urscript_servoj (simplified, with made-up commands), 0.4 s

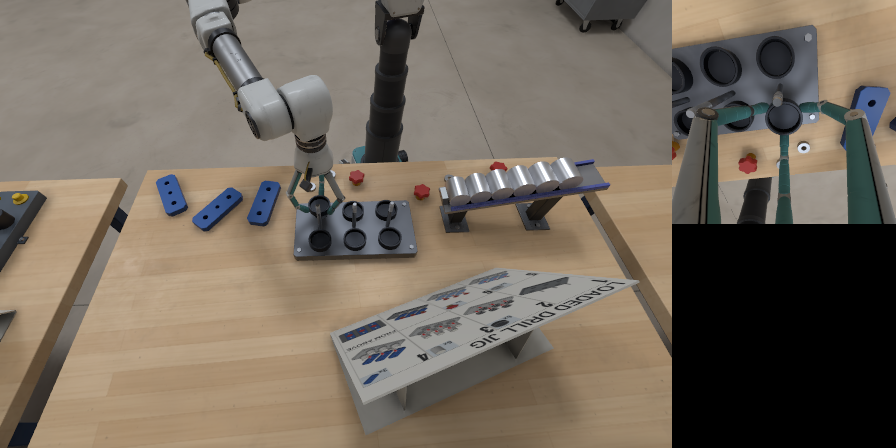R joints 76 63 -87 78 -95 80 -22, 551 -410 64, 0 0 -100, -79 -61 0, 50, tips 0 -32 198, 27 17 199, -26 16 199. Torso joints 433. Base. Camera 1007 -473 679, -53 12 -84, 26 96 -3
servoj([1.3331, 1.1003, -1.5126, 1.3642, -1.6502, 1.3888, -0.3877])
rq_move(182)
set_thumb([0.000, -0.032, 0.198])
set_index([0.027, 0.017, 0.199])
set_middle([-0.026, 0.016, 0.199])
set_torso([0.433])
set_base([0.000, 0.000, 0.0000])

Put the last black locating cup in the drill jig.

servoj([1.3233, 1.0978, -1.5138, 1.3631, -1.6540, 1.3740, -0.3855])
rq_move(204)
set_thumb([0.000, -0.015, 0.194])
set_index([0.006, 0.003, 0.192])
set_middle([-0.006, 0.003, 0.193])
set_base([0.000, 0.000, 0.0001])
